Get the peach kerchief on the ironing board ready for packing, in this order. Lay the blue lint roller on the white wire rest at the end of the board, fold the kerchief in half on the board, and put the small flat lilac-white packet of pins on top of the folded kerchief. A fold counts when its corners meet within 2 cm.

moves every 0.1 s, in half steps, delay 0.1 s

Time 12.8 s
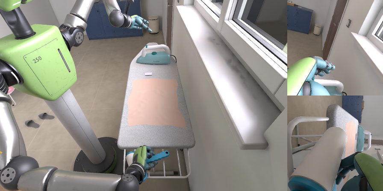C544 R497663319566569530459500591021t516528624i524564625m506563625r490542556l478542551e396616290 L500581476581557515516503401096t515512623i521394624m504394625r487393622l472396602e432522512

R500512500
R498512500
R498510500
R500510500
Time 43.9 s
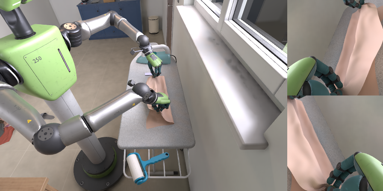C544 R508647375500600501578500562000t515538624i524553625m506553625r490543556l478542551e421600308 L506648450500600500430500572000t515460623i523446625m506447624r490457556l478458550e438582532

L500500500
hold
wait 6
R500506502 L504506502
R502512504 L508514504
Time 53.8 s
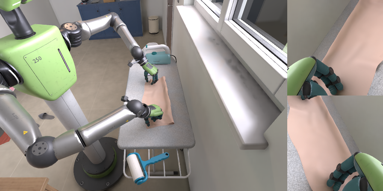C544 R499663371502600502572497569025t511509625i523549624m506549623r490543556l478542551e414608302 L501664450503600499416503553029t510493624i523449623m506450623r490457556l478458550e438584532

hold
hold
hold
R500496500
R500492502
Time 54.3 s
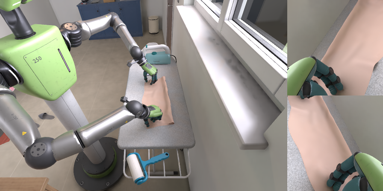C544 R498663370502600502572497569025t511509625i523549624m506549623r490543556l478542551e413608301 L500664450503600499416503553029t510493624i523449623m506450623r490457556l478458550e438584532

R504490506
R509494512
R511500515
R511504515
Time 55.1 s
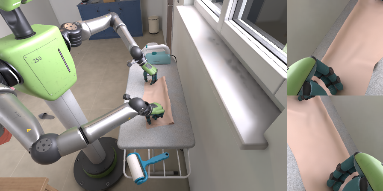C544 R501663374502600502572497569025t511509625i523549624m506549623r490543556l478542551e416609305 L500664450503600499416503553029t510494624i523449623m506450623r490457556l478458550e438584532

hold
hold
R500502498
R498502496
R496502494
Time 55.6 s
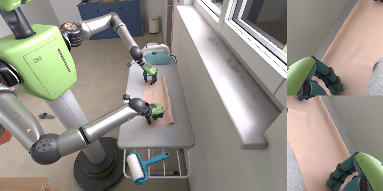C544 R501663373502600502572497569024t511510625i523549624m506549623r490543556l478542551e415609304 L499664450503600499416503553029t510493624i523449623m506450623r490457556l478458550e438584532

R496502494
R496502494
R496502492
Rt500499500
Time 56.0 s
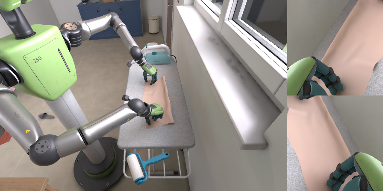C544 R500663372502600502572497569024t511510625i523549624m506549623r490543556l478542551e414609303 L500664450503600499416503553029t510493624i523449623m506450623r490457556l478458550e438584532

R500502496
R500502498
hold
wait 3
R500488500 L500484500
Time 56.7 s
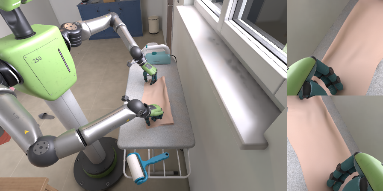C544 R499663372502600502572497569023t511511625i523549624m506549623r490543556l478542551e414609303 L499664450503600499416503553029t510493624i523449623m506450623r490457556l478458550e438584532

R500474500 L500466502
R502458500 L500446506
R502448498 L501436510500500498500
R508440494e508466492 L499444516502506496500
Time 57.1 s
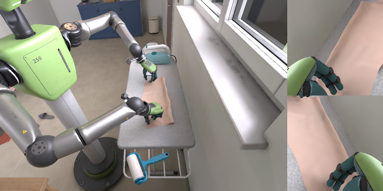C544 R500657371502600502572497569024t511509625i523549624m506549623r490543556l478542551e415605301 L499655451503600498415503553029t510494624i523449623m506450623r490457556l478458550e434581534

R513442489502498498500e508468492 L495462520506514492500
R513454487503498490500 L495478522509520485500
R511468485505496480500 L495488520511526483500
R513476485507496474500 L493494520511530483500
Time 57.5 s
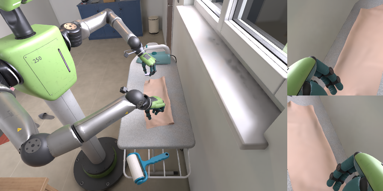C544 R502647369506600503571494570024t511509625i523549624m506549623r490543556l478542551e415601300 L499648455509600502421506561029t510494624i523449623m506450623r490457556l478458550e429579537

R517478483507496472500 L493496526511530481500
R519480481506496470500 L493498528513530481500
R521482477506496470500 L494500530513528481500
R523484477506494470500 L494502532511528481500
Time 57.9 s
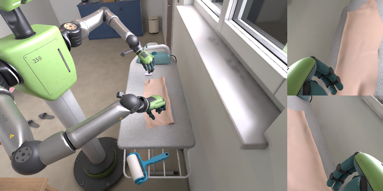C544 R507641365529595509565473571024t511509625i523549624m506549623r490543556l478542551e408605294 L498647461526596508440509580029t510494624i523449623m506450623r490457556l478458550e421575540

R523484477508494472500 L492504532511528481500
R523484477508494472500 L492504532513530481500
R523486475507496472500 L492504530513530483500
R523486477507496472500 L494504534511530481500e472484505
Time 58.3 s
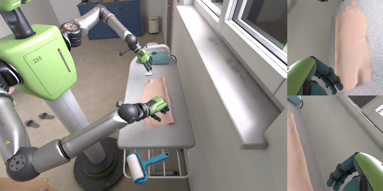C544 R512637361546587515555458572024t511509625i523549624m506549623r490543556l478542551e405608292 L497647467539592510458508590029t510494624i523449623m506450623r490457556l478458550e416572541

R523486479507496472500 L494504534511528481500
R521488481507496476500 L496504530511526483500
R517492485505498480500 L495504524511522487500
R511494489503498486500 L499502518507516490500
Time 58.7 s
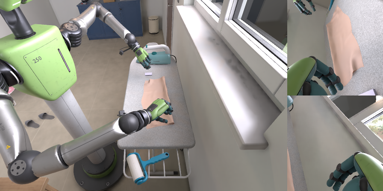C544 R518633356563574521542444571024t511509625i523549624m506549623r490543556l478542551e401616294 L496648475553584508481503598029t510494624i523449623m506450623r490457556l478458550e410568542

R508496494501498490500 L499500512504510492500
R504498496
L500500502502502498500
L500500500
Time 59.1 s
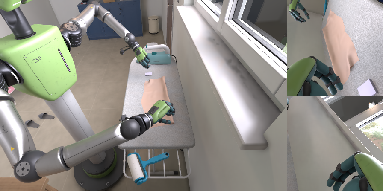C544 R519632355568570523538440571024t511509625i523549624m506549623r490543556l478542551e401619295 L495648477557582507487501599029t510494624i523449623m506450623r490457556l478458550e409568543

R500500500
hold
Lt500503500i500492503m500502498
Lt502508501i502474506m499509485r500500501l500500501
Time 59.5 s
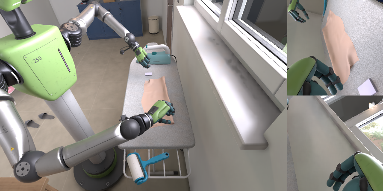C544 R519632355568570523538440571024t511509625i523549624m506549623r490543556l478542551e401619295 L495648477558581507487501599031t510494624i523448624m506450622r490457556l478458550e409568543

Lt504512500i497461504m500511467r500503503l501501502
Lt504514499i493460498m500505459r500501505l501502505
Lt503510498i494472495r500501508l500501505
Lt502506498i495484495m501497488r500501506l500501504
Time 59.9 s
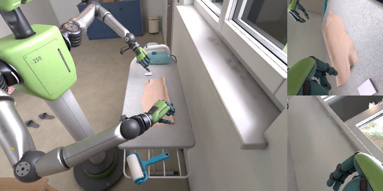C544 R519632355568570523538440571024t511509625i523549624m506549623r490543556l478542551e401619295 L495648477558581507487501599065t514510624i518402626m505459580r490459561l479460555e409568543

Lm501498496r500501504
Li498497499m501498497r500500502l500500502
Lt500501500l500500502
Lm500499499
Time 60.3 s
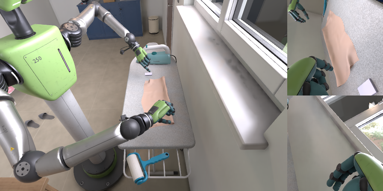C544 R519632355568570523538440571024t511509625i523549624m506549623r490543556l478542551e401619295 L495648477558581507487501599072t515512623i515394624m507457575r490460565l478460558e409568543

hold
L500502500t500491502i500503501l501500501
L500516502500500502500t500485502i500508502
L500532504t500485499i500511501
L500548504t500488495i500512500
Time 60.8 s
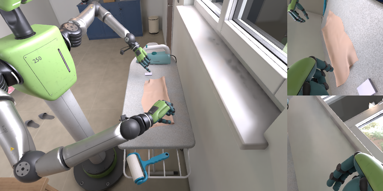C544 R519632355568570523538440571024t511509625i523549624m506549623r490543556l478542551e401619295 L495650477557582507487501599058t515501625i515400625m506456575r490460566l479461559e410569543

L500558506t500490488i500511494
L500552506t501489485i500513486
L500534506502502502500t500495491i501511484
L500516502t500496493i500503492
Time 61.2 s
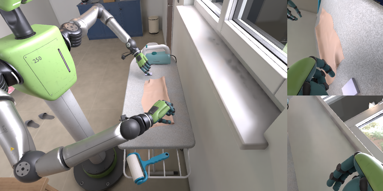C544 R519632355568570523538440571024t511509625i523549624m506549623r490543556l478542551e401619295 L495661478557582507487501599034t516486611i516419615m506456575r490460566l479460559e415572542

L500506500500500500500t499500499i499500499
Lt500495498i500502501m500500499
Lt500499499i500502497
Lt500498499i500503499
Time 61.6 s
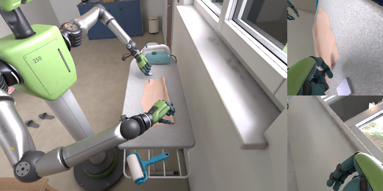C544 R519632355568570523538440571024t511509625i523549624m506549623r490543556l478542551e401619295 L495663479556582507488500599029t516483608i516422611m506456574r490460566l479461559e415573542

L500502504t500494499i500506498m500500497r500500497l500500498
L500508506t500501500i500500499m500500501r500500501l500501500
L502510506i500498498r500500501
L502510504t500504500m500500502l500500501
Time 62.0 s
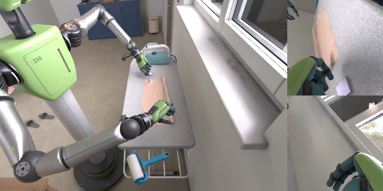C544 R519632355568570523538440571024t511509625i523549624m506549623r490543556l478542551e401619295 L495664479556582507488500599026t516481607i516425608m506456573r490460565l479461559e415574542

L502510502
L500510500
L500512500
L500512500
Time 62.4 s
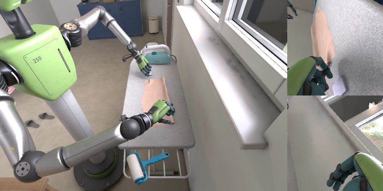C544 R519632355568570523538440571024t511509625i523549624m506549623r490543556l478542551e401619295 L496666480556582507488500599030t516484607i516422607m506456574r490460566l479461559e416575542

L500512500
L500512502502500500500
L500510502
L500500500500500500500
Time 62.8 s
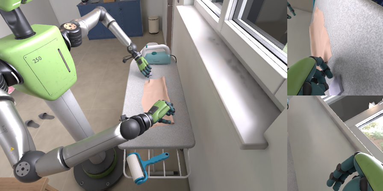C544 R519632355568570523538440571024t511509625i523549624m506549623r490543556l478542551e401619295 L496668480557582507488500599029t515483607i516422607m506456574r490460566l479461559e416575541

hold
Lt501501500
hold
Lt501501500
hold
L500500500t501496500i500504501
Li500505500
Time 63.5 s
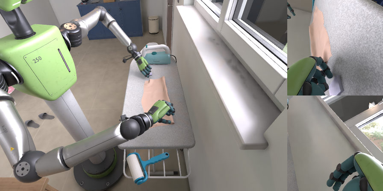C544 R519632355568570523538440571024t511509625i523549624m506549623r490543556l478542551e401619295 L496668480557582507488500599030t515484607i516422607m506456574r490460566l479461559e416575541

Lt501495500i501505500
Lt501496500i501505500
Li501505500
L502502500i501505500
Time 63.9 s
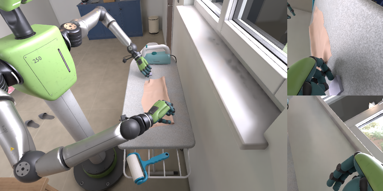C544 R519632355568570523538440571024t511509625i523549624m506549623r490543556l478542551e401619295 L496668480557582507488500599021t516479607i517429608m506456574r490460566l479461559e416576541

Lt500498500i500505500
Lt500497500i500505500
Lt501496500i501505500
Lt501500500i500501500
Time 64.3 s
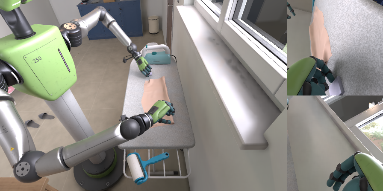C544 R519632355568570523538440571024t511509625i523549624m506549623r490543556l478542551e401619295 L496668480557582507488500599016t516476607i517434608m506456574r490460566l479461559e416576541

Lt501498499i501503499m500500498r500500498l500500499
Lt500497498i500504498m500500497r500500497l500500497
Lm500500497l501500497
Lt500496499i501506498m500500497r500500497
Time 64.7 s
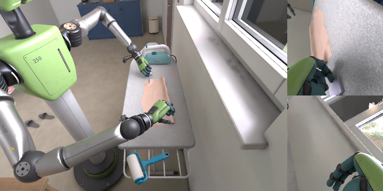C544 R519632355568570523538440571024t511509625i523549624m506549623r490543556l478542551e401619295 L496668480557582507488500599015t517475606i517433608m506456572r491460563l479461557e416576541

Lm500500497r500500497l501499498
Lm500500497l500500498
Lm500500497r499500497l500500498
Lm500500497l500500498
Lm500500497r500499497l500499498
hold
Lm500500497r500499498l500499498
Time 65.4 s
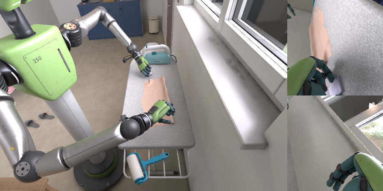C544 R519632355568570523538440571024t511509625i523549624m506549623r490543556l478542551e401619295 L496668480557582507488500599015t517474606i517433608m506456566r490459558l479460553e416576541

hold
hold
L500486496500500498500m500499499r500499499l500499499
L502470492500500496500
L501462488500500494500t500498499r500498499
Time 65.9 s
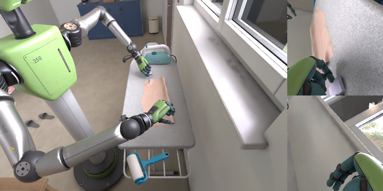C544 R519632355568570523538440571024t511509625i523549624m506549623r490543556l478542551e401619295 L496666479557582507488500599015t517474607i517434608m506456563r490458556l478458551e416575542

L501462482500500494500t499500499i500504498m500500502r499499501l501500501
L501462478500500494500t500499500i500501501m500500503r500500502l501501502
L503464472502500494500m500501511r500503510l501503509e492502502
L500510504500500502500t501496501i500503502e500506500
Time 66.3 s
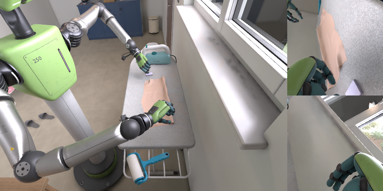C544 R519632355568570523538440571024t511509625i523549624m506549623r490543556l478542551e401619295 L496657475561579506489500599010t517472606i518438607m506456567r490459560l479460554e415570542

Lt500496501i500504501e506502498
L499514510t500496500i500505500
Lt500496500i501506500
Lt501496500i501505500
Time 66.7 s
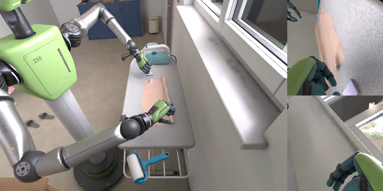C544 R519632355568570523538440571024t511509625i523549624m506549623r490543556l478542551e401619295 L496659477560580507488500599003t517467607i518444608m506456574r490460566l479461560e415571541

Li501505500
Lt500497500
Lt500500499i499494500
L500500504500500504500t499507501i498487499
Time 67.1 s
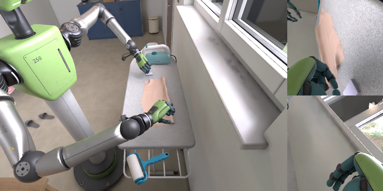C544 R519632355568570523538440571024t511509625i523549624m506549623r490543556l478542551e401619295 L496660477560580507488500599000t518464607i519447608m506456574r490460566l479461560e415571541

L500500506499500510500t499512501i497483500e502500500
L502500506497500516500t499516500i498483500
L502500508497500522500t499510500
L505500510497498528500t499506500
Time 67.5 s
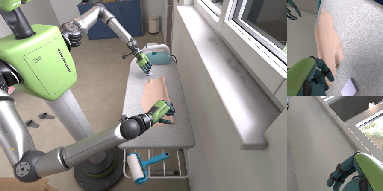C544 R519632355568570523538440571024t511509625i523549624m506549623r490543556l478542551e401619295 L496660478550586505488501599023t517480607i517426608m506456574r490460566l479461560e416572541

L505500510498498532500t500502500
L504504508498500532500t500501499
L504506508496500534500
L504508504496498534500
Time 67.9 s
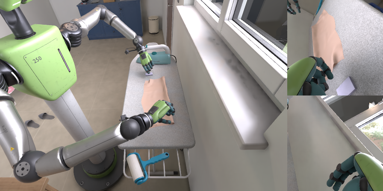C544 R519632355568570523538440571024t511509625i523549624m506549623r490543556l478542551e401619295 L496661480528596503487501599026t516481606i516425608m506456574r490460566l479461560e420574540

L506508502498498532500
L504508502497498528500
L504508502497498524500
L504506500499500518500
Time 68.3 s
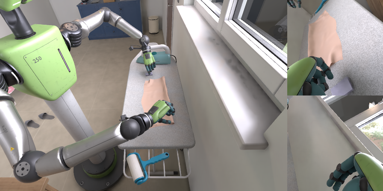C544 R519632355568570523538440571024t511509625i523549624m506549623r490543556l478542551e401619295 L496663480506600500485500599026t516481606i516425608m506456574r490460566l479461560e427578538

L504504500499500512500
hold
L500502500500500502500
hold
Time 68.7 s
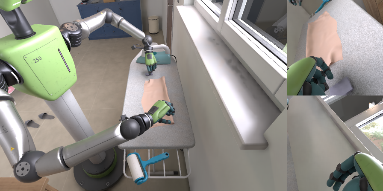C544 R519632355568570523538440571024t511509625i523549624m506549623r490543556l478542551e401619295 L496663480500600500485500599026t516481606i516425608m506456574r490460566l479461560e429579537

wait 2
L500502502
L500506502
L500510500
L500510498
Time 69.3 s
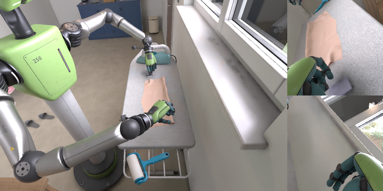C544 R519632355568570523538440571024t511509625i523549624m506549623r490543556l478542551e401619295 L496664480500600500485500599026t516481606i516425608m506456574r490460566l479461560e429579537

L500508500
L500508500
L500508500
L500508500
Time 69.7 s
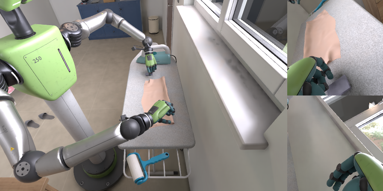C544 R519632355568570523538440571024t511509625i523549624m506549623r490543556l478542551e401619295 L496666480500600500485500599026t516481606i516425608m506456574r490460566l479461560e430580536

L500508500
L500510500
L500510500
L500508500
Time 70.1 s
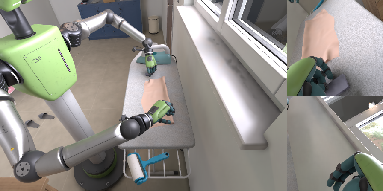C544 R519632355568570523538440571024t511509625i523549624m506549623r490543556l478542551e401619295 L496668480500600500486500599026t516481606i516425608m506456574r490460566l479461560e431581536

L500508500
L500500500
hold
hold
